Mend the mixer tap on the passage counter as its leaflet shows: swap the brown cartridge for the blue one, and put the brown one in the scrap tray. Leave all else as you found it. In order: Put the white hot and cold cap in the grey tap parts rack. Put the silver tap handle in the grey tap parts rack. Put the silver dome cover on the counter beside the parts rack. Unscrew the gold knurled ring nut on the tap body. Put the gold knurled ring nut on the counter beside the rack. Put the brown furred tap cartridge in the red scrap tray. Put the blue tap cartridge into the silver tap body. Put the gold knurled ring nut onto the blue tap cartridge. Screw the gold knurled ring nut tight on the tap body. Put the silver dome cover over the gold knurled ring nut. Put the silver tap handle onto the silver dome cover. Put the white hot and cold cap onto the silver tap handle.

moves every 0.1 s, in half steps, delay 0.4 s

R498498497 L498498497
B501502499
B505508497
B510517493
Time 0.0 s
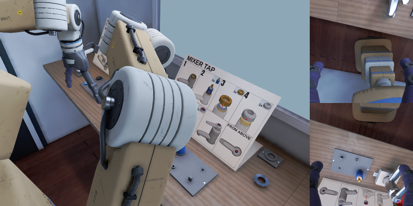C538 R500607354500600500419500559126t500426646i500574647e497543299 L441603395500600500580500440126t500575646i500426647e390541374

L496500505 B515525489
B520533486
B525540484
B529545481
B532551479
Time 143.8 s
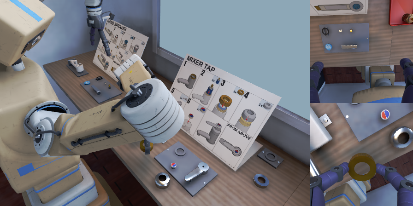C538 R493645379499600500519501402039t500473645i500529646e497563326 L438603482500600500563500422126t500575646i500426647e382541474

R503466516500466498500
R503474524500464498500
R503480532498464500500
R503482536500464500500
R503482536500464500500
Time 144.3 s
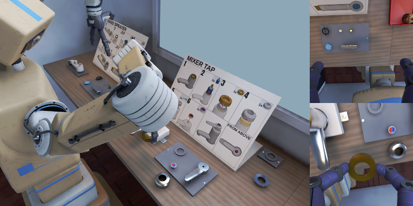C538 R494636382499600501549501413039t500473645i500529646e494558328 L438603482500600500563500422126t500575646i500426647e382541474

R503482534500464500500
R505482534500466500500
R505482536502464500500
R503484534502464498500
R501484534500464498500
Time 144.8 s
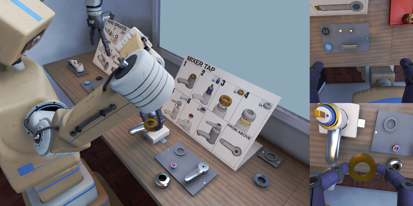C538 R496632391499600499575500434039t500473645i500529646e493554337 L438603482500600500563500422126t500575646i500426647e382541474

R501484534500466500500
R499490534502464500500
R497496534502464500500
R497500534500464500500e487492538
R499500534500466498500
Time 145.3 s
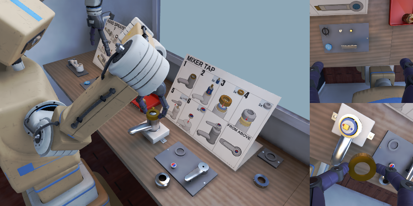C538 R498628400499600499592500462039t500473645i500529646e490551346 L438603482500600500563500422126t500575646i500426647e382541474

R499498536502466498500
R497498534502466500500
R497502530500466500500
R497506528500466500500
R499514518500474500500
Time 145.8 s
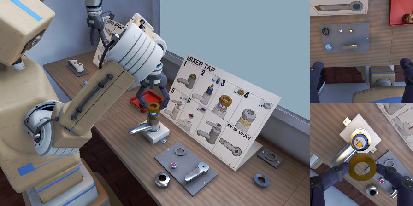C538 R498628410500600499600500495039t500473645i500529646e488549355 L438603482500600500563500422126t500575646i500426647e382541474

R498520508502484498500
R496522500
R496520498
R496520498500500500500
R496520500
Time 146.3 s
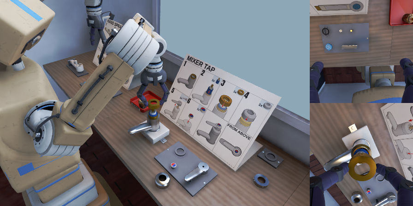C538 R498632416500600499598500520039t500473645i500529646e487550361 L438603482500600500563500422126t500575646i500426647e382541474

R496516500
R498510498
R498504498
hold
hold
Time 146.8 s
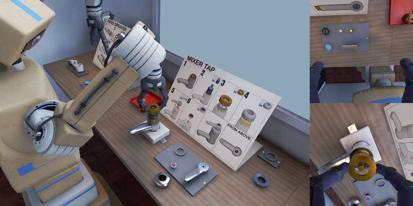C538 R498638416500600499598500521039t500473645i500529646e490553362 L438603482500600500563500422126t500575646i500426647e382541474

R498498498
R496500498
R496504498
R498504498
R498504498
R498504498
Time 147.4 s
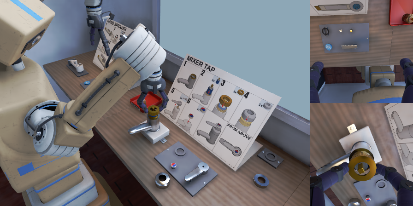C538 R498639415500600500598500521039t500473645i500529646e490554361 L438603482500600500563500422126t500575646i500426647e382541474

R496504500
R496504500
R496504500
R498504498
R498502498
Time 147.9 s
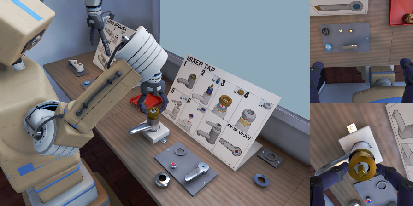C538 R498641415500600500598500521039t500473645i500529646e491555362 L438603482500600500563500422126t500575646i500426647e382541474

R498502496
hold
hold
hold
R498500498500510500500t500532486i500452475
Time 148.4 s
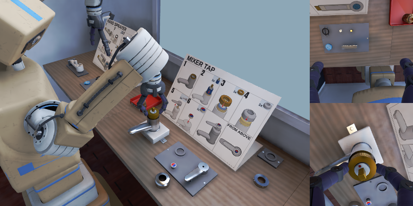C538 R498642415500600500598500521039t500473645i500529646e492555362 L438603482500600500563500422126t500575646i500426647e382541474

R498502498500522500500t500533485i500451473
R498502496500536500500i500450473
R498500496500552502500
R498500496498576502500t500533485
R498502496498594500500
R498502496500604500500
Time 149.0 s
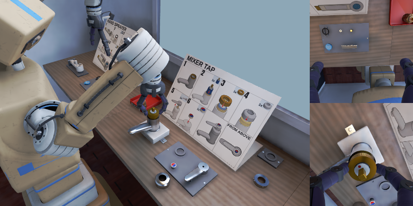C538 R498642416500600500600500506039t500473645i500529646e492556362 L438603482500600500563500422126t500575646i500426647e382541474

R498500496500604500500
R498500496500604500500e498500506
R498502496498606500500
R496500494500604500500e500504504
R498500494500604500500e498500502
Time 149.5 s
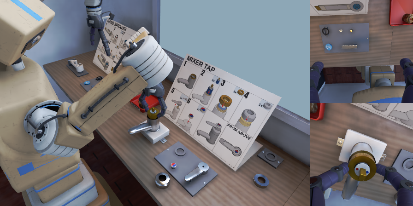C538 R498642416500600501573501431039t500473645i500528646e495559362 L438603482500600500563500422126t500575646i500426647e382541474

R498500494500604502500
R498500496500606502500e500502504
R498502496500604500500e498500504
R496502494498606500500
R496500494500606500500e502504504
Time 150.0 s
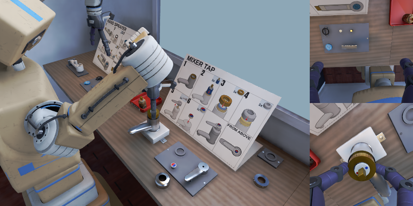C538 R498642416500600501486501401039t500473645i500528646e495559362 L438603482500600500563500422126t500575646i500426647e382541474

R496500496500602500500e500500504
R496500496500604500500
R496500496498604500500e500502506
R496500496498606502500e498500504
R496500494500604500500e500502504
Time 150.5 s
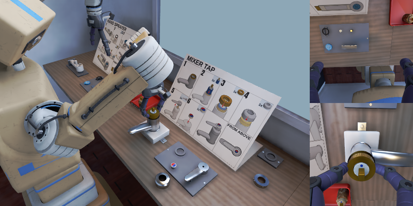C538 R498642416500600501411501454039t500472645i500527646e494559362 L438603482500600500563500422126t500575646i500426647e382541474

R496500494500602500500e498500502
R496500496500604500500
R496500496498604500500e500502506
R496500496498604500500e498498506
R496498496500604500500
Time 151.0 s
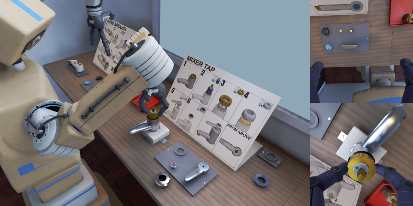C538 R498642416501600501411500547038t500472645i500527646e494559362 L438603482500600500563500422126t500575646i500426647e382541474

R496498496500604500500e500502502
R496498496500602502500
R496498496500604502500e502506504
R496498496500606500500e498498504
R494498496498602500500
